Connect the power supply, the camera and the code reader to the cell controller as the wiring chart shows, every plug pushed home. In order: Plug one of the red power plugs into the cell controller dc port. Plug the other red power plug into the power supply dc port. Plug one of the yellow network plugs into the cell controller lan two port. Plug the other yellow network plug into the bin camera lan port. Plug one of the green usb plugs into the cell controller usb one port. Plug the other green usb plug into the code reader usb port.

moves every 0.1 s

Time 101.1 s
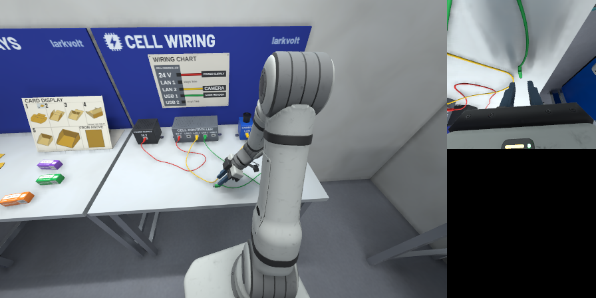C543 R496651361440579492514500401026e529525317 E484543

R492517499
R496515500
R499512500
R500507500500500500500
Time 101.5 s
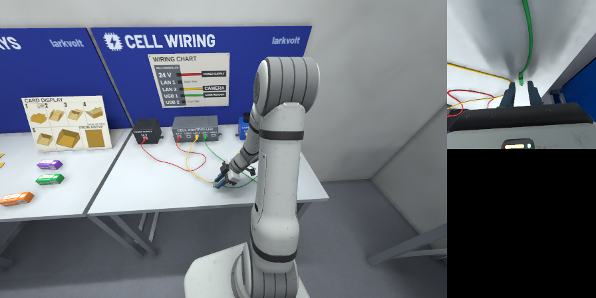C543 R493657361439579491515500401026e529528323 E484543

hold
hold
R501499500500500500474
hold
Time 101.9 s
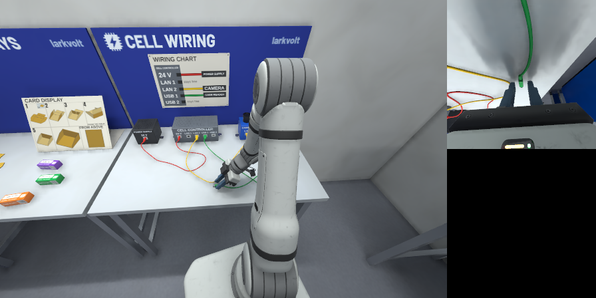C543 R494658361439579491515500401026e529529324 E484543

hold
hold
hold
hold
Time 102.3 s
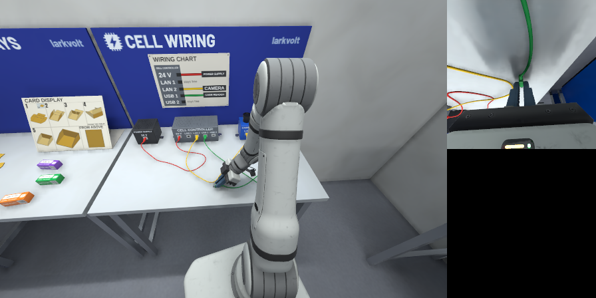C543 R494658361439579491515500401008e529528324 E484543

hold
hold
R503489503500501500500
R508477507499503500500
R518465514497507499500
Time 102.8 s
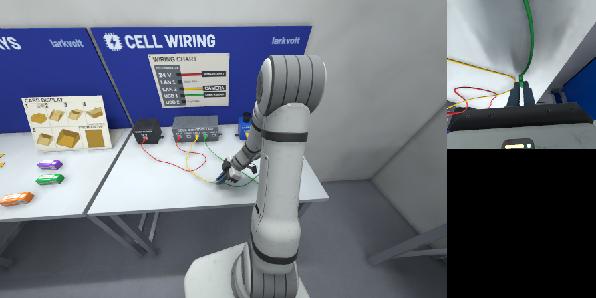C543 R496652363439579492512499401008e529527320 E484543

R527461521493511499500
R535468527487516499500
R540481530481520499500
R541492531478522501500
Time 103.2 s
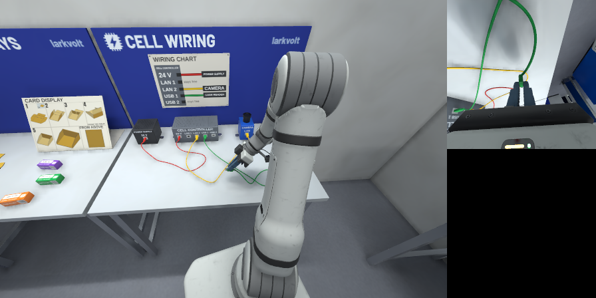C543 R510641374438578491488479403008e535525317 E484543

R541496531478523502500
R540497530479523503500
R539496530480522505500
R538496531480522507500
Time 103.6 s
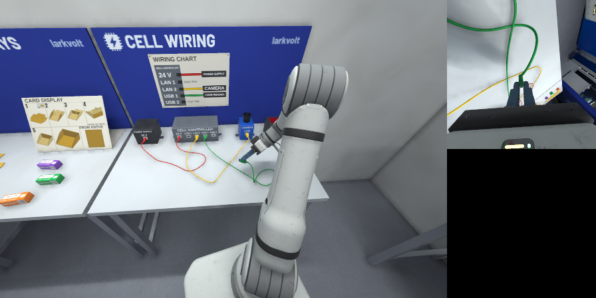C543 R527639386431571489462451422008e545532327 E484543

R538496531480522508500
R538495532481523509500
R538495532482523511500
R538495532483523513500
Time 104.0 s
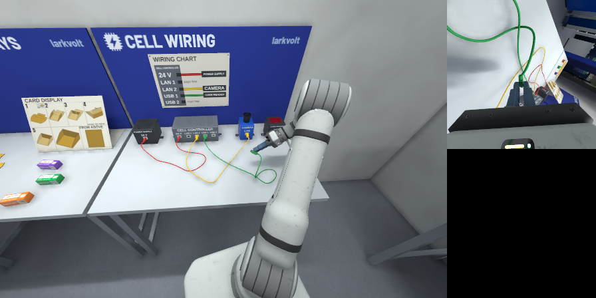C543 R542637399419559495450427453008e557542336 E484543

R538495533484523514500
R538494533485523514500
R539493533486523515500
R539494534488523517500
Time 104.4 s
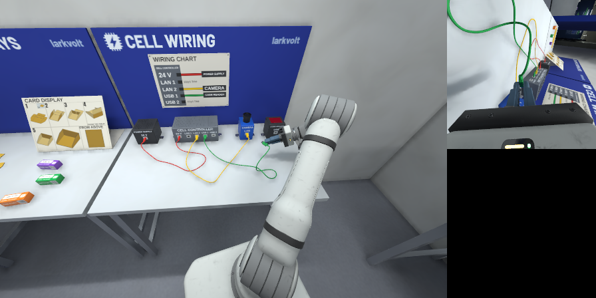C543 R558634413410542512457411486008e569554341 E484543

R539494534489524518500
R539494534490524518500
R539493534491524518500
R538494533493522518500
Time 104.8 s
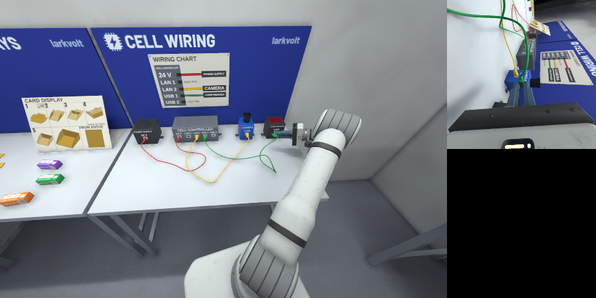C543 R574632427410522537480402510008e580565343 E484543

R535494530495520517500
R527495523497516513500
R518497516498512509500
R509498509499507505500
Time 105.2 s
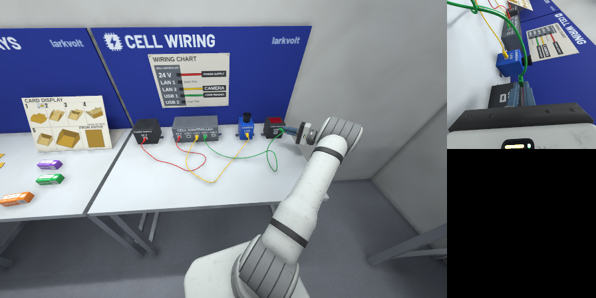C543 R584631435416509554500401517008e585572344 E484543

hold
R500499500
hold
hold
R500511503500501500500
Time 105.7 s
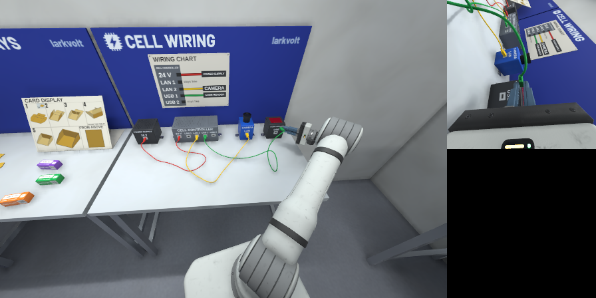C543 R585630435417509555501401517008e585572344 E484543

R500524507500502500500
R500536510500503500500
R500539512500503499500
R500532513
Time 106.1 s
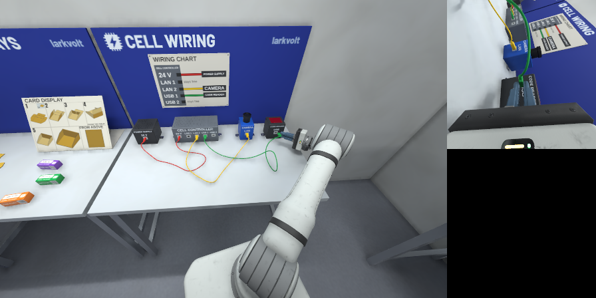C543 R585644440419509558501401517008e586581347 E484543

R500522514
R500510509
R500503503500501500500
hold
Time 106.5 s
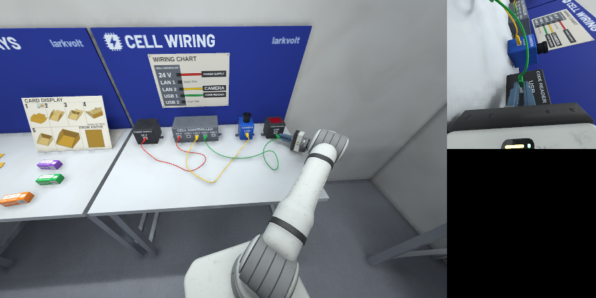C543 R585649443419509558501401517008e587587350 E484543

hold
hold
hold
R499500504
R499500508
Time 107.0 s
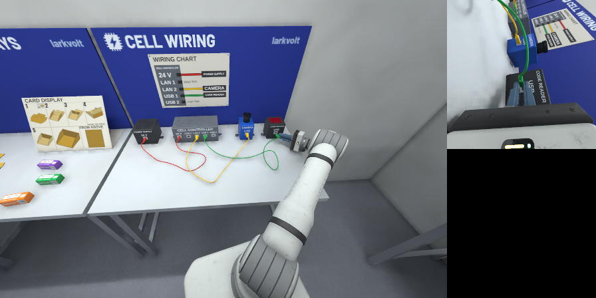C543 R585649444419509558501401517008e587587350 E484543

R499500511
R499500510
R500500508
R500500505
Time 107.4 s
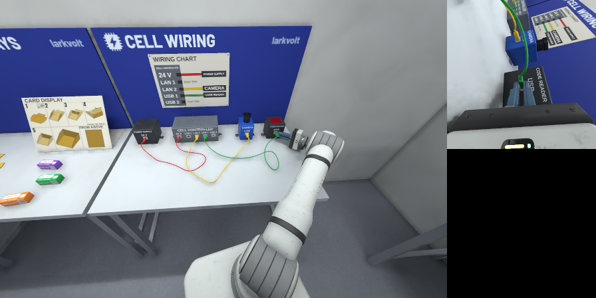C543 R584649447419509558501401517008e586590352 E484543

R500500505501500500500
R499500506503501500500
R499500507504501501500
R499500509505502500500
